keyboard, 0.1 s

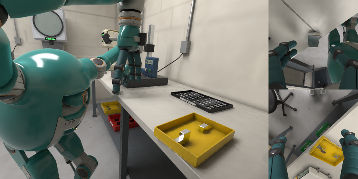R -14 88 372, 0 100 0, 33 0 94, 126, tips 0 -75 146, 12 74 147, -12 74 147. L -75 221 825, -32 94 13, -37 0 -93, 79, tips 0 48 145, 12 -47 146, -12 -47 146. Camera 1165, 2 29 96, 100 -5 0

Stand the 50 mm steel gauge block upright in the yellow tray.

L> f8 x9 thumb 0 -1 0
